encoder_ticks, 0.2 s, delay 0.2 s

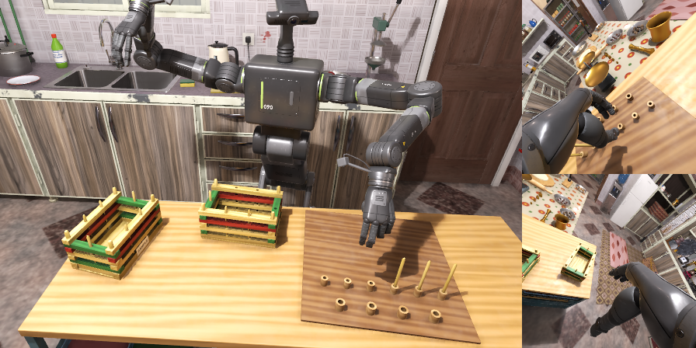R joints 147 76 -86 101 -85 114 -148, 310 -427 503, 0 0 -100, 99 -14 0, 96, tips 15 -12 123, 21 106 124, 4 106 125, -13 107 122, -28 104 102. L joints 110 56 -120 87 78 -46 41, 583 357 168, 0 0 -100, -100 -4 0, 25, tips 15 -27 124, 23 -66 125, 6 -67 126, -10 -41 66, -21 -39 60. Torso joints 350. Base. Camera 1331 257 806, -82 -21 -54, -26 97 2
3716,2917,1073,3201,1080,3342,363,96,15,-12,123,21,106,124,4,106,125,-13,107,122,-28,104,102,3296,2682,683,3033,2934,1526,2516,25,15,-27,124,23,-66,125,6,-67,126,-10,-41,66,-21,-39,60,350,0,0,2048

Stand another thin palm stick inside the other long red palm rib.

3715,2918,1072,3203,1080,3341,363,96,15,-12,123,21,106,124,4,106,125,-13,107,122,-28,104,102,3268,2685,683,2864,3001,1533,2442,24,15,-27,124,24,-66,125,6,-67,125,-10,-41,66,-21,-39,59,351,0,0,2048
